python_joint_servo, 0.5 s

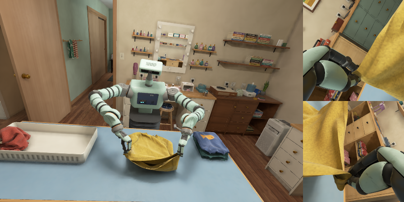R joints 98 58 -77 76 111 -47 -9, 700 -144 947, 28 0 -96, 56 82 16, 0, tips 10 42 101, 17 47 105, 4 42 102. L joints 83 54 -53 82 75 -62 37, 716 164 949, 28 0 -96, -86 45 -25, 0, tips 12 -43 101, 21 -43 105, 4 -42 103. Torso joints 161. Base. Camera 1271 -110 1514, -91 12 -41, 8 99 11
right.servo_j([1.707, 1.009, -1.340, 1.326, 1.943, -0.812, -0.160])
right.gripper.move(0.000)
right.move_thumb(0.010, 0.042, 0.101)
right.move_index(0.017, 0.047, 0.105)
right.move_middle(0.004, 0.042, 0.102)
left.servo_j([1.449, 0.937, -0.919, 1.430, 1.317, -1.084, 0.651])
left.gripper.move(0.000)
left.move_thumb(0.012, -0.043, 0.101)
left.move_index(0.021, -0.043, 0.105)
left.move_middle(0.004, -0.042, 0.103)
torso.move(0.161)
base.move(0.000, 0.000, 0.000)

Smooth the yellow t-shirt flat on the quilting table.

right.servo_j([1.799, 1.141, -1.358, 1.543, 1.896, -0.865, 0.065])
right.move_thumb(0.016, 0.060, 0.091)
right.move_index(0.017, 0.028, 0.096)
right.move_middle(0.004, 0.038, 0.101)
left.servo_j([1.509, 1.046, -0.909, 1.625, 1.416, -1.269, 0.871])
left.move_thumb(0.016, -0.060, 0.092)
left.move_index(0.017, -0.029, 0.098)
left.move_middle(0.004, -0.037, 0.100)
